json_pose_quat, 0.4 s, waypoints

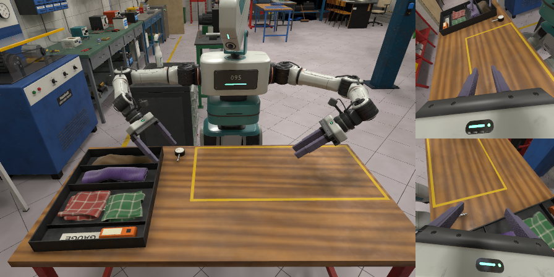R 427 -313 928, 29 63 -72, 90 -43 -1, 123. L 510 208 979, -4 -75 -66, -99 13 -9, 40. Base. Camera 1299 -106 1535, -85 -2 -53, -1 100 -2
{"right": {"position": [0.427, -0.313, 0.928], "rotation": [0.203, -0.786, -0.492, -0.313], "gripper": 0.123}, "left": {"position": [0.510, 0.208, 0.979], "rotation": [0.279, 0.588, -0.698, 0.300], "gripper": 0.040}, "base": [0.000, 0.000, 0.000]}

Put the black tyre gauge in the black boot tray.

{"right": {"position": [0.353, -0.298, 0.906], "rotation": [0.255, -0.707, -0.590, -0.293]}}
